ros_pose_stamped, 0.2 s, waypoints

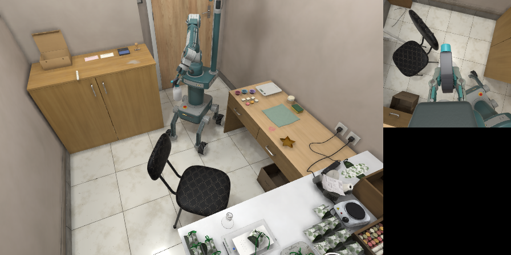R 569 132 380, 52 -24 -82, -41 -91 1, 19. Base. Camera 1669 817 1249, -62 -32 -72, -46 89 -1
pose: {position: {x: 0.5690, y: 0.1320, z: 0.3804}, orientation: {x: 0.933, y: -0.197, z: 0.295, w: 0.067}}
gripper: {position: 0.0195}
base: {forward: 0.0000, left: 0.0000, turn_left: 0.000}

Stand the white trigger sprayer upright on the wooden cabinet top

pose: {position: {x: 0.5549, y: 0.0837, z: 0.3817}, orientation: {x: 0.927, y: -0.230, z: 0.286, w: 0.077}}
gripper: {position: 0.0000}
base: {forward: -0.0001, left: 0.0002, turn_left: -0.001}
